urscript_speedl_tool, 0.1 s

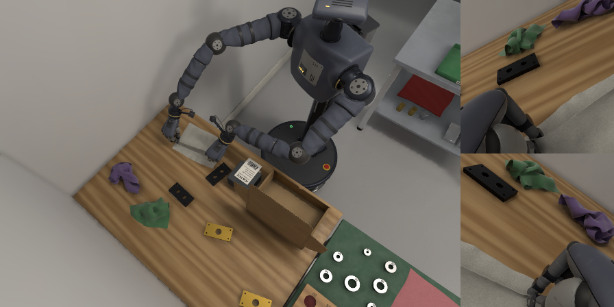R -332 1350 748, 11 99 -9, -57 -1 -82, 0, tips 13 42 124, 17 52 126, 6 45 63, -10 43 56, -22 41 51. L -162 1352 656, -22 97 10, 62 7 78, 0, tips 5 -46 123, 18 -44 123, 6 -45 62, -10 -43 56, -22 -42 51. Base. Camera 1386, -4 89 44, 100 5 0

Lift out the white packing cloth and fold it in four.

speedl(in_tool([0.000, 0.036, 0.030, 0.09, 0.00, 0.01]), a=5) # right
rq_move(254) # right
set_thumb([0.000, 0.000, 0.000]) # right
set_index([0.000, 0.000, 0.000]) # right
set_middle([0.000, 0.000, 0.000]) # right
set_ring([0.000, 0.000, 0.000]) # right
set_little([0.000, 0.000, 0.000]) # right
speedl(in_tool([-0.011, -0.034, 0.027, -0.06, -0.01, -0.01]), a=5) # left
rq_move(254) # left
set_thumb([0.000, 0.000, 0.000]) # left
set_index([0.000, 0.000, 0.000]) # left
set_middle([0.000, 0.000, 0.000]) # left
set_ring([0.000, 0.000, 0.000]) # left
set_little([0.000, 0.000, 0.000]) # left
set_base([0.000, 0.000, 0.00])
